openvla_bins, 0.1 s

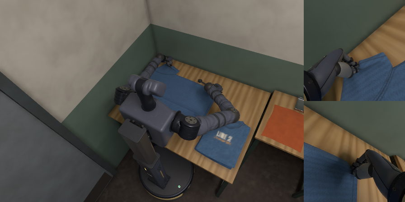R 511 -67 1671, 16 54 83, 74 -62 26, 0, tips 14 37 125, 20 51 126, 2 51 125, -13 47 122, -28 49 109. L 172 -329 1909, 17 54 83, -61 71 -34, 0, tips 15 -39 125, 22 -49 125, 5 -49 126, -13 -47 122, -28 -49 109. Base. Camera 2243, -16 -54 -83

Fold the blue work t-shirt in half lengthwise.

128 128 128 128 128 128 0 128 128 128 128 128 128 128 128 128 128 128 128 128 128 128 128 128 128 128 128 128 1 128 127 128 128 128 127 128 128 127 128 128 128 128 128 128 128 128 128
